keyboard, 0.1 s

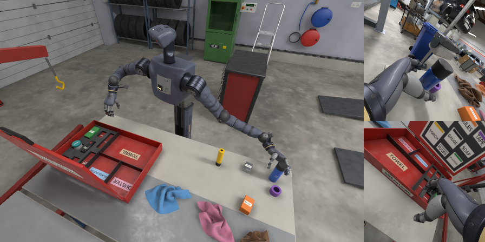R -489 799 987, 0 100 0, -22 0 -98, 79, tips 15 -1 124, 21 94 126, 4 94 125, -13 95 122, -27 93 108. L 583 897 560, -37 31 -87, -92 0 39, 88, tips 15 3 125, 21 -100 126, 4 -100 125, -13 -100 122, -28 -101 104. Base. Camera 982, 1 67 74, 100 -1 0

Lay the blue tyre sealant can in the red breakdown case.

L> a1 f2 s4 x5 thumb 0 -3 -1 middle 0 2 0 ring 0 2 0 little 0 3 1
